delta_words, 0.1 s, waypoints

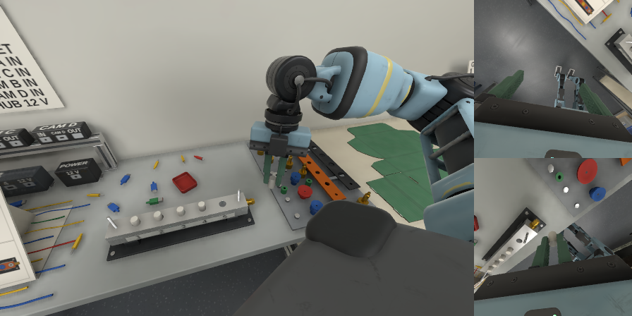R 81 302 288, -5 98 -21, 97 -1 -25, 16. L -399 151 -60, 0 100 0, 77 0 64, 110. Base. Head -40 40. Camera 442, 0 64 77, 100 0 0

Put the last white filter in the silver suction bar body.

R left 77 up 6 near 6 cw 8 close 7 L right 1 away 1 B500500500 E502500
